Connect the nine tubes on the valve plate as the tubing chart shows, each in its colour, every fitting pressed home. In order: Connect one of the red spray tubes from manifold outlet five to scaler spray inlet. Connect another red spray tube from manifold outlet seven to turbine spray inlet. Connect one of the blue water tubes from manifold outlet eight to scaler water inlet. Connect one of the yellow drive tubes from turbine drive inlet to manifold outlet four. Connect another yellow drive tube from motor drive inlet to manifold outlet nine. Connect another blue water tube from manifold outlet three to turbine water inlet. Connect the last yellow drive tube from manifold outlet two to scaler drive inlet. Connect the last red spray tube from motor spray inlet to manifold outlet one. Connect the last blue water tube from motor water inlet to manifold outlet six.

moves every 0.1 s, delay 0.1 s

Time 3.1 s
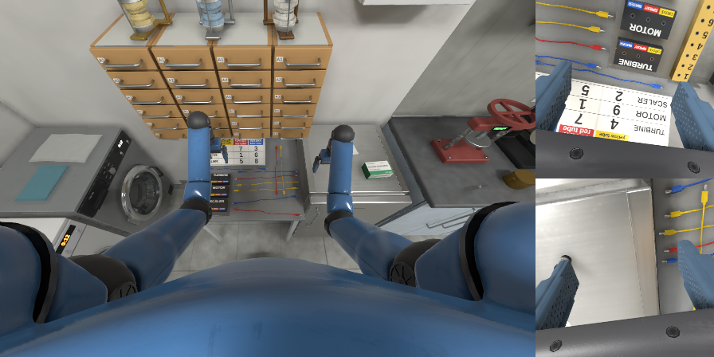C560 R567680366500600500400500496094e558644290 L438672374501600500400501496094e442637298

hold
R500500500500505500500 L501500498500498499500
R500500500500512500500 L503501495501495499500
R500499499500520500500 L506503492501491498500
R500499499500529500500 L509504489501487497500
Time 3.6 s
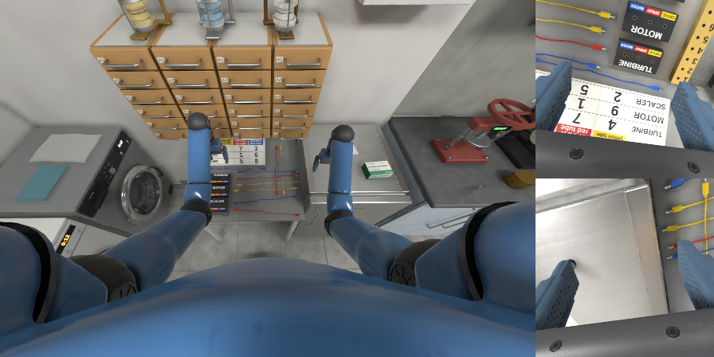C560 R567680366500600500400500509094e558644290 L439672373502600501400502491094e442638296

R500500499500537500500 L510504487502484496500
R499500500500543500460 L511503486503483496460
R499500500500546500460 L511503486503484496460
R500499500500546500460 L510504486503484496460
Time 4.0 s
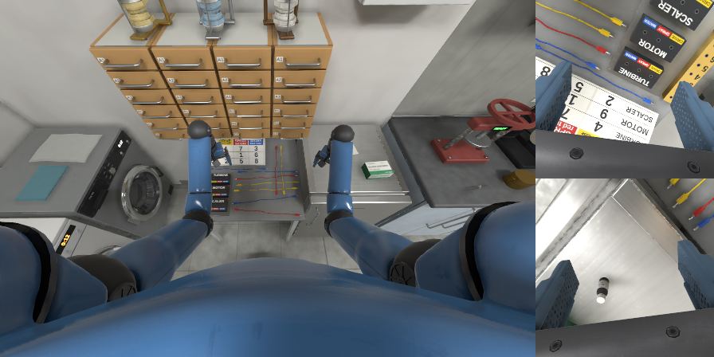C560 R567680366500600500423500563094e558644290 L443674367507600506406509467094e443642290

R500500500500546500460 L510504486503483496500
R500500500500547500460 L510504486503483497500
R500500499500547500463 L510503487503483497500
R500499499500547500500 L510503487504483497500
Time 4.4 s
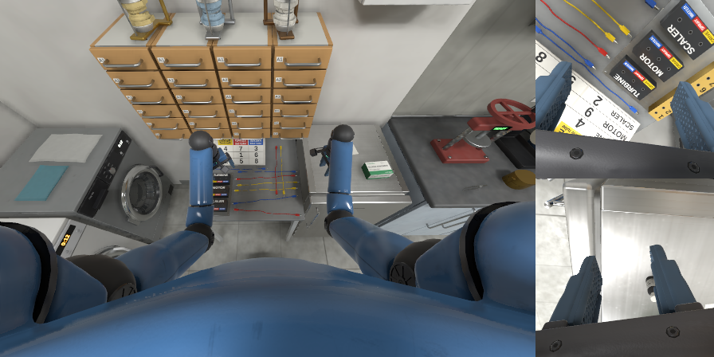C560 R567680367500600500483500599039e558644290 L448676361510599513418515445092e444647281

R500499500501547500500 L509503486504484497460
R500499500501547500500 L509504486504484498460
R500500499500544500500 L510504487504483498469
R500500500500541500500 L510503487505483498500
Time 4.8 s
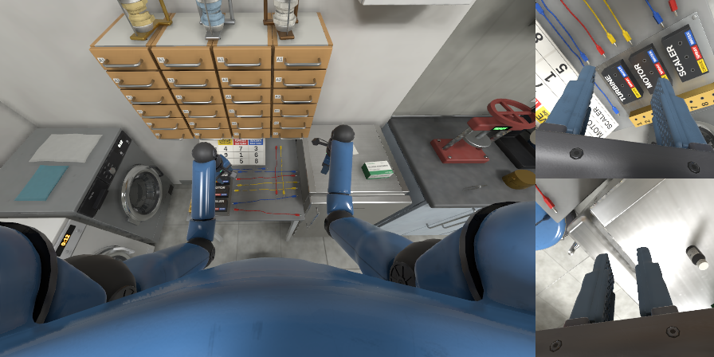C560 R568680367500600500559500581024e558644290 L453678354509597523438523425041e446651268

R500500500500535500500 L509503487505484499500
R500500500500528500500 L508504487504485499500
R500500500500519500500 L506503490503487499500
R500500500500512500500 L504502493503491500500
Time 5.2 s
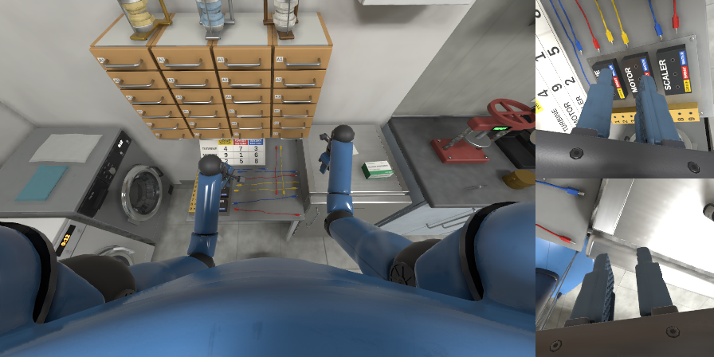C560 R568680367500600500586500551024e558644290 L456679349505595530455529415025e446653260

R500500500500507500500 L503501496502495500500
hold
hold
hold
B500503499
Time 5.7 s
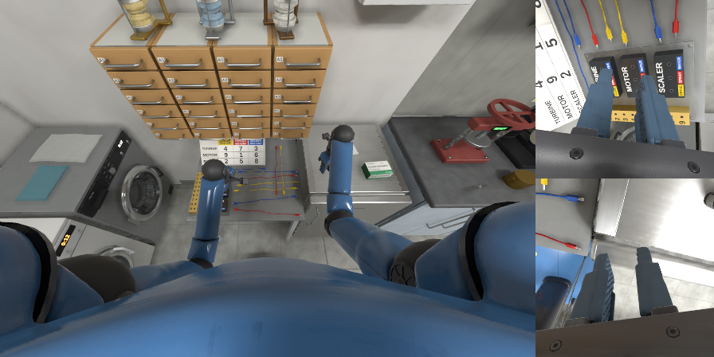C560 R568681366500600500590500543024e558644290 L457680348503595532461531413025e446653256

B501510496
B502520491
B503529487
L495501500 B503538484
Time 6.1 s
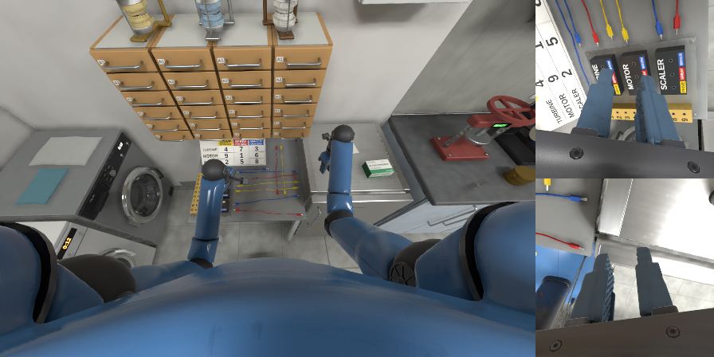C559 R567681367500600500590500543024e556644290 L456679348502595532461531413025e444653256

B504546481
B505552478
B506556476
B506559474
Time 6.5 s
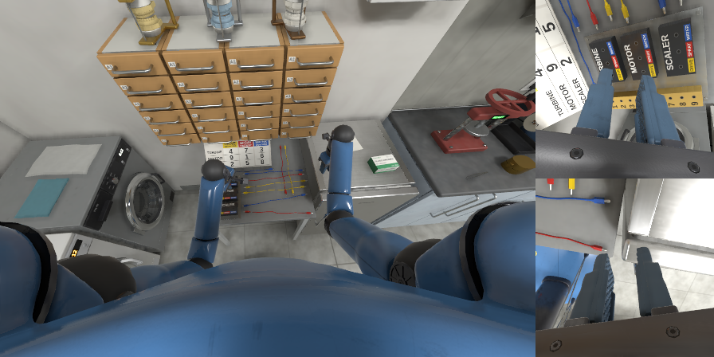C559 R568680367500600500590500543024e560644291 L457680348503595532461531413025e449653256

B507561473
B507561474
B506559475
B505556476
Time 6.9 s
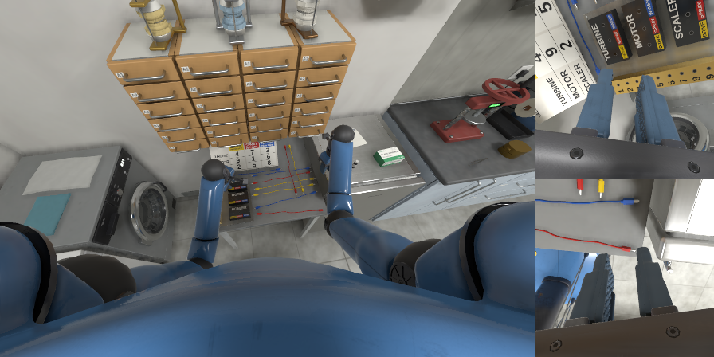C560 R568680366500600500590500543024e558644290 L457680348503595532461531413025e447653256

B505551478
B504544481
B503536484
B503528488
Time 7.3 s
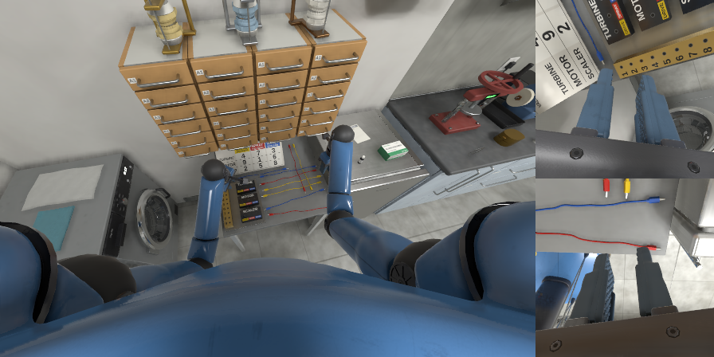C559 R568680367501600500590499543024e559644290 L458680348503595532461531413025e447653256

B502519492
B501509496
hold
hold
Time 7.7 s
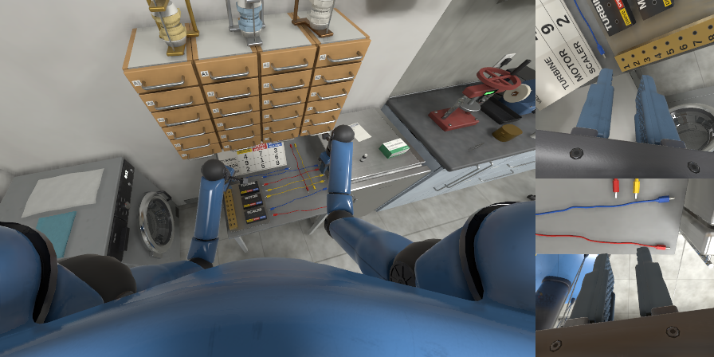C560 R568680366501600500590499543024e559644290 L458680348503595532461531413025e447653256

hold
hold
hold
hold
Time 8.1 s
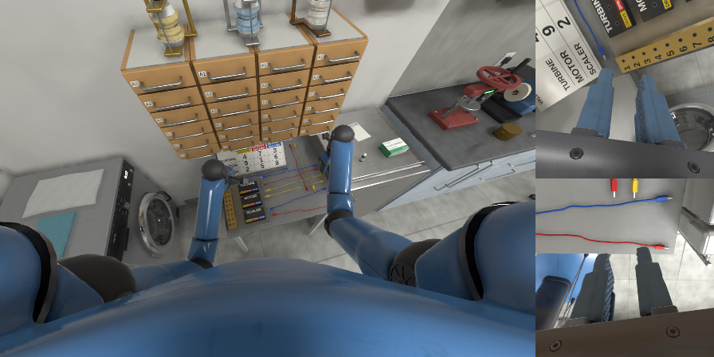C559 R568681367500600500590500543024e557644290 L457679348503595532461531413025e446653256

R499501500 L499502500
R501506500e500506500 L501506500e500506500
R501512499e500513500 L501511499e500513500
R501517500e500518500 L501516500e500518500
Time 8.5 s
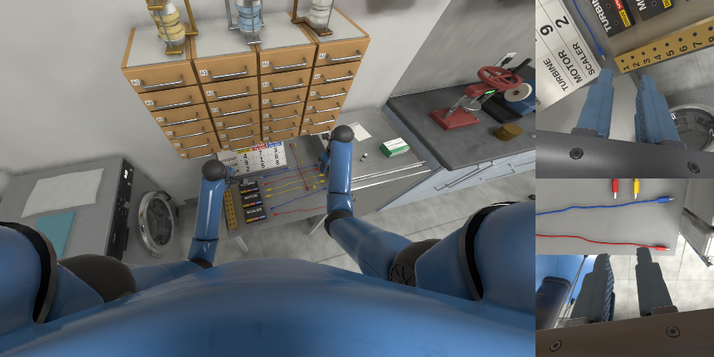C559 R568681367500600500590500543024e558643290 L457680348503595532461531413025e446652256

R500521500e500520500 L500521500e500520500
R499525500e500521499 L499526500e500521498
R499523500e500521499 L499524500e500520499
R500521500e500520500 L500521500e500520500
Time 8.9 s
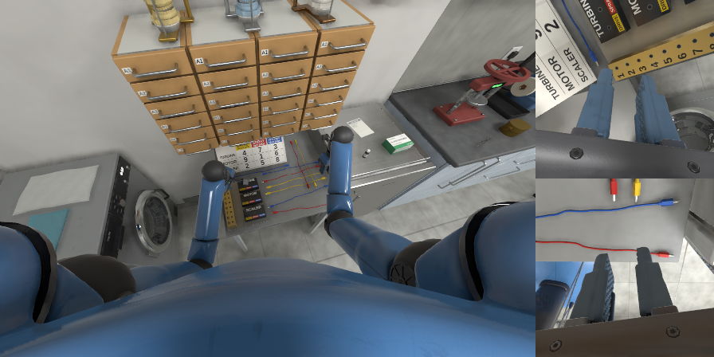C560 R568682366500600500590500543024e558644289 L457682348503595532461531413025e446653255

R501519500e500520500 L501518500e500520500
R501519500e500520500 L501518500e500520500
R500520500e500520500 L500519500e500520500
R500520500e500520500 L499521500e500520500
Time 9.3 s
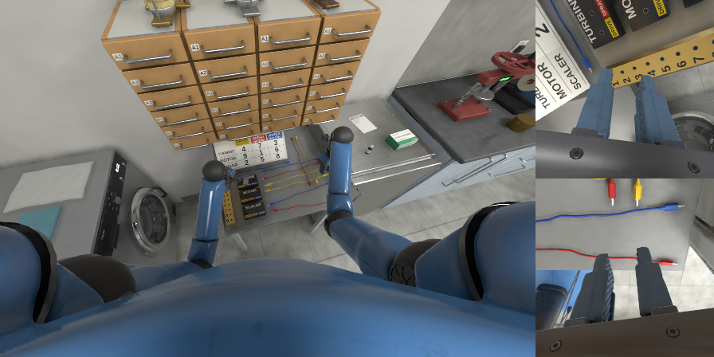C559 R568682367500600500590500543024e558643290 L457681348503595532461531413025e446652256

R499519499e500520500 L499520500e500520500
R500519499e500520500 L500519500e500520500
R500520500e500520500 L500519500e500520500
R500519500e500520500 L500519500e500520500
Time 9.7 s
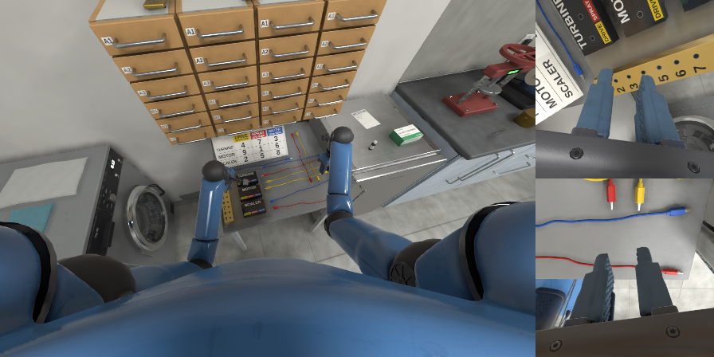C560 R568682366500600500590500543024e558643289 L457681348503595532461531413025e446652255

R500518500e500520500 L500519500e500520500
R500519500e500520500 L500519500e500520500
R500519500e500520500 L500519499e500520500
R500520500e500520500 L500519499e500520500
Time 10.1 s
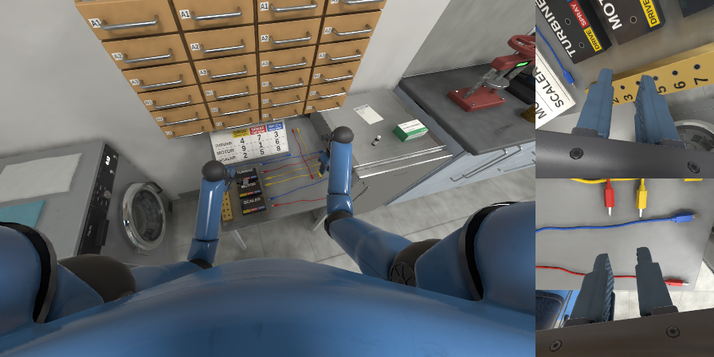C560 R568682366500600500590500543024e558643289 L457681348503595532461531413025e446652256

R500519500e500520500 L500519500e500520500
R500516500e500520501 L500517500e500520501
R500511500e500517501 L500512500e500518503
R500506500e500510501 L500505500e500510502
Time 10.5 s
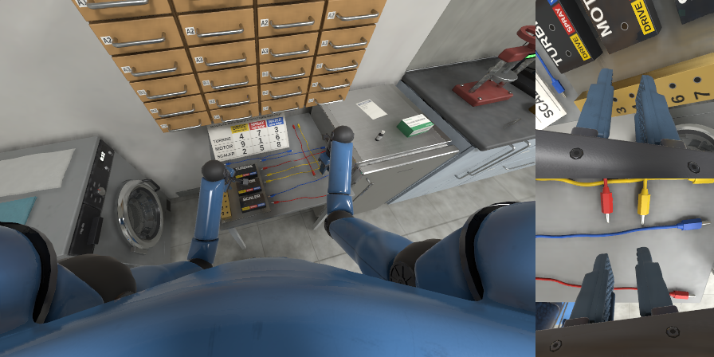C560 R568681366500600500590500543024e558643290 L457680348503595532461531413025e446652256

hold
hold
hold
hold
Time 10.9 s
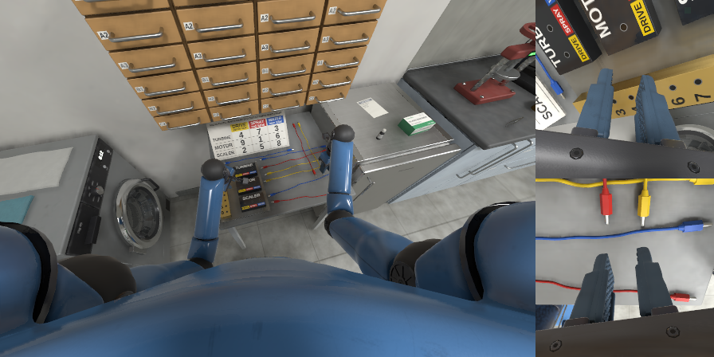C559 R568680367500600500590500543024e558644290 L457679348503595532461531413025e446653256

hold
R498501502499501499500 L500500499498498501500
R497502505498502499500 L499498499497496503500
R495503508496503498500 L499497499496493505500
R494505510494504497500 L499496499494491506500
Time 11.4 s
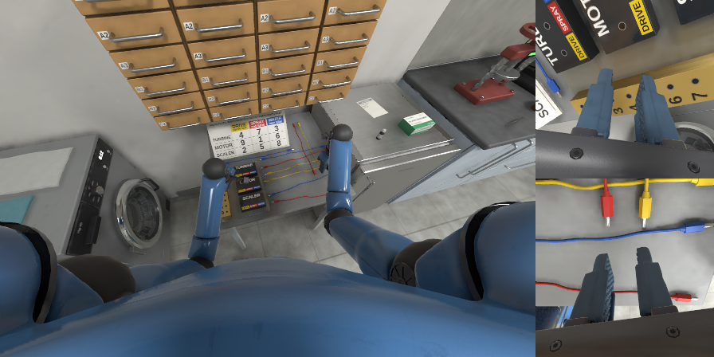C559 R567681368501600498591500542024e557643292 L457679348500595530463528411025e447653258

R492507511492505496500 L499496499495488506500
R490509512490507496500 L499498499498487506500
R490512510490507496500 L499501499501487505500
R491513508490506497500 L499503500504489505500
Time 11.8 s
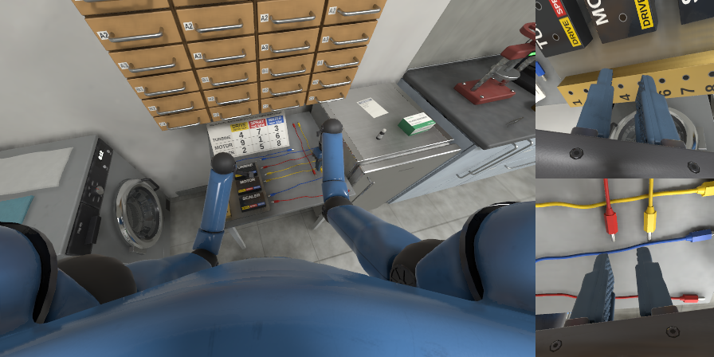C560 R563685373506598483594500533024e555635304 L456678347485596523479520404025e449652262

R492511506492505498500 L500503500506491504500
R493509504494504498500 L500503500506494503500
R495507502496503499500 L500503500505496502500
R497505502497502499500 L500502501504497501500
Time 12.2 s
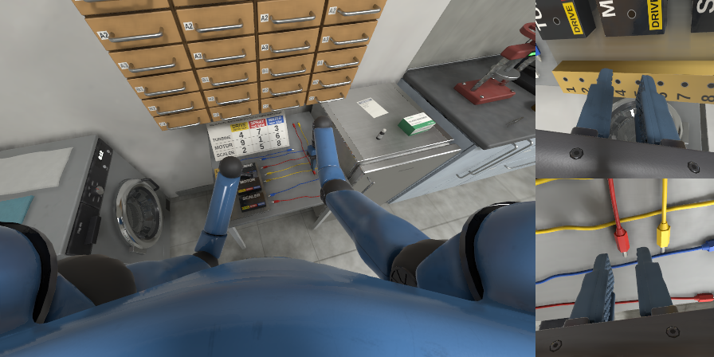C560 R560690375508595471597500526024e553627313 L456679347477593528490527404025e449653259

hold
L500501500501500500500
hold
hold
